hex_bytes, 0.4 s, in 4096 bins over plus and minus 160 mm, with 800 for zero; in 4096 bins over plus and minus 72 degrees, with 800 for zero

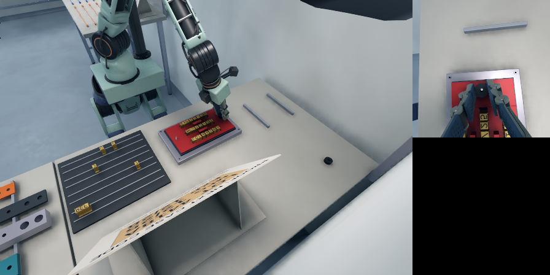R 63 559 606, 25 94 23, 68 0 -73, 24. Base. Camera 618, 1 76 65, 100 -1 0

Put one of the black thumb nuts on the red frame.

811801827800800800FFF800800800
